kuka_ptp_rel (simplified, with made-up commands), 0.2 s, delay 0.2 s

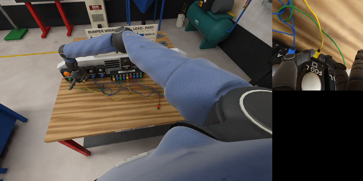R joints 79 7 -105 55 -64 -12 43, 983 1 936, 22 -5 -97, -9 99 -7, 66, tips 0 -19 176, 15 125 157, -15 13 177. Torso joints 943. Base. Head -30 53. Camera 125 -41 1751, 52 -31 -80, -51 -86 0

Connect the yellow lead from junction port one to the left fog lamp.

PTP_REL {A1 -0.14, A2 -2.37, A3 -0.25, A4 -4.69, A5 -0.43, A6 1.49, A7 -1.73}
GRIP(50.2)
